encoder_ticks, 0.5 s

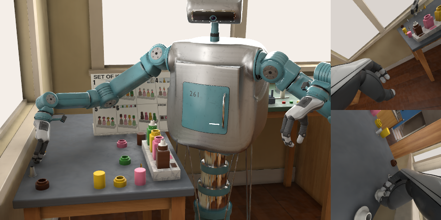R joints 30 47 -3 69 71 -66 -75, 543 -500 26, 27 -22 -94, 64 77 0, 9, tips 14 32 124, 21 59 126, 4 52 124. L joints -10 55 46 133 85 -94 -8, 328 390 197, 0 0 -100, -87 50 0, 31, tips 15 -24 124, 21 -70 125, 4 -70 125. Torso joints 334. Base. Camera 1464 605 588, -83 -49 -26, -51 86 1
2394,2588,2014,2834,2860,1302,1198,9,14,32,124,21,59,126,4,52,124,1934,2670,2572,3560,3011,977,1957,31,15,-24,124,21,-70,125,4,-70,125,334,0,0,2048

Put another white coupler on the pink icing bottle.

2415,2637,2022,2931,2923,1187,1198,0,16,44,121,20,47,122,4,50,123,1934,2670,2573,3560,3011,976,1957,31,15,-25,124,21,-70,125,4,-70,125,334,0,0,2048
